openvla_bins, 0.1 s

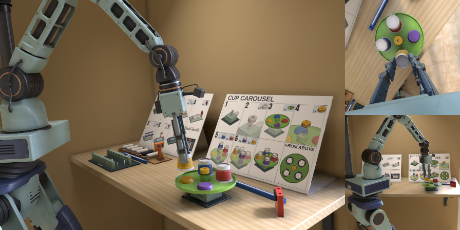R 33 111 875, 20 97 12, -12 15 -98, 39. Base. Camera 1171, -7 -99 -14

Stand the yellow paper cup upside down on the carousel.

129 134 130 128 128 128 71 128 128 128
